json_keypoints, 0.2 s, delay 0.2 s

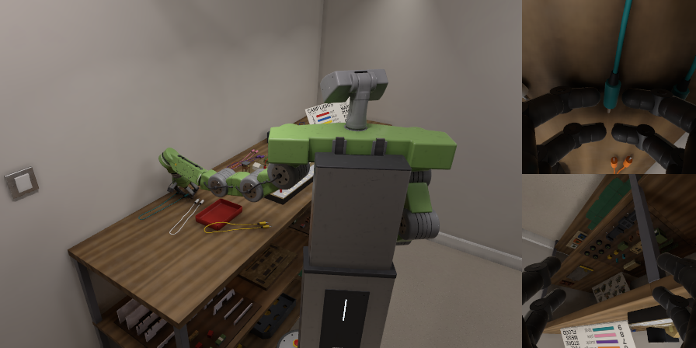R 501 -122 35, 57 10 -82, -17 99 0, 90, tips 18 -52 146, 18 53 147, -18 52 147, -18 -53 147. L 465 680 5, 34 -18 -92, 47 88 0, 17, tips 18 18 129, 18 -15 129, -18 -10 131, -18 11 130. Base. Camera -1032 192 921, 88 8 -47, 9 -100 0
{"right": {"points": [433.4, -133.5, 133.0, 510.7, -175.6, 34.8, 491.8, -67.6, 34.8], "thumb": [18.0, -52.5, 146.4], "index": [18.4, 53.2, 146.7], "middle": [-18.4, 52.5, 146.9], "ring": [-18.4, -53.0, 146.6]}, "left": {"points": [423.5, 701.4, 115.6, 473.5, 696.4, 5.0, 456.2, 663.7, 4.9], "thumb": [18.3, 17.8, 129.2], "index": [18.4, -15.2, 129.2], "middle": [-18.4, -9.7, 130.6], "ring": [-18.4, 10.6, 130.4]}, "base": [0.0, 0.0, 0.000]}

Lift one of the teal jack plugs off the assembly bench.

{"right": {"points": [433.5, -133.4, 133.1, 510.8, -175.7, 34.8, 491.9, -67.3, 34.9], "thumb": [18.0, -51.8, 146.6], "index": [18.4, 53.7, 146.4], "middle": [-18.4, 52.8, 146.9], "ring": [-18.4, -53.3, 146.6]}, "left": {"points": [423.7, 701.5, 113.3, 472.1, 692.8, 2.8, 458.2, 666.5, 2.8], "thumb": [18.3, 12.2, 128.2], "index": [18.4, -9.7, 127.7], "middle": [-18.4, -0.6, 127.0], "ring": [-18.4, 1.7, 126.8]}, "base": [0.0, 0.1, 0.000]}
